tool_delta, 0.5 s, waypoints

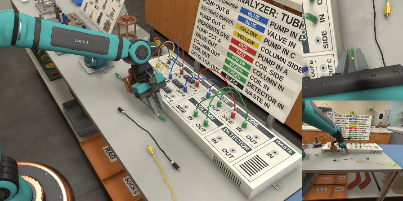R 28 711 785, 35 90 -27, -79 13 -60, 21. Camera 769, 0 65 76, 100 0 0

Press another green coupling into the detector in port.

R493494509504503497500
